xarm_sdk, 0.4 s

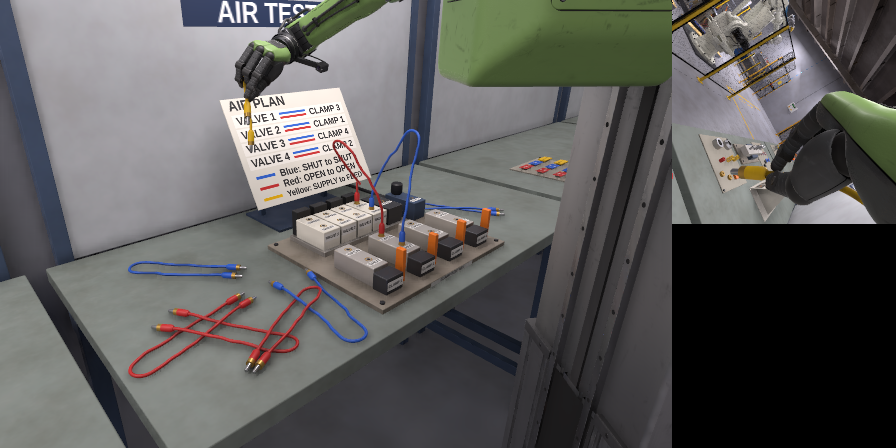R 382 -520 1243, 53 39 -75, 12 85 52, 0, tips 19 40 124, 21 57 126, 6 32 90, -10 39 107. Base. Camera 257 429 1361, -5 -92 -39, -100 5 0
arm.set_servo_cartesian([381.9, -520.3, 1242.9, 145.4, 23.9, 156.3])
arm.set_gripper_position(0)
arm.move_thumb(19.4, 39.6, 124.1)
arm.move_index(20.9, 57.3, 126.0)
arm.move_middle(5.6, 32.3, 89.7)
arm.move_ring(-10.3, 38.9, 106.7)
base.move(0.0, 0.0, 0.0)

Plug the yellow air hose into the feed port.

arm.set_servo_cartesian([396.5, -532.7, 1278.7, 150.9, 33.6, 164.5])
arm.move_thumb(19.9, 41.0, 123.6)
arm.move_index(20.7, 54.3, 125.0)
arm.move_middle(5.6, 33.2, 91.3)
arm.move_ring(-10.2, 37.2, 105.0)
